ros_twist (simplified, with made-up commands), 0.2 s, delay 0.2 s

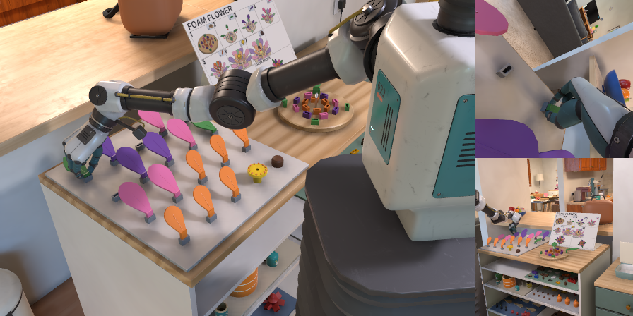R 634 -437 36, 24 -24 -94, 69 72 0, 5, tips 16 31 124, 16 59 125, 7 44 68, -9 40 61, -21 39 54. Base. Camera 315 546 774, -5 -80 -59, -100 8 -2

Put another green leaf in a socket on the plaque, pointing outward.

twist: {linear: {x: 0.002, y: 0.000, z: 0.012}, angular: {x: 0.00, y: 0.00, z: 0.00}}
gripper: {position: 0.000}
thumb: {thumb_x: 0.000, thumb_y: 0.000, thumb_z: 0.000}
index: {index_x: 0.000, index_y: 0.000, index_z: 0.000}
middle: {middle_x: 0.000, middle_y: 0.000, middle_z: -0.005}
ring: {ring_x: 0.000, ring_y: 0.004, ring_z: -0.007}
little: {little_x: -0.001, little_y: 0.002, little_z: -0.006}
cmd_vel: {linear: {x: 0.000, y: 0.000}, angular: {z: 0.00}}
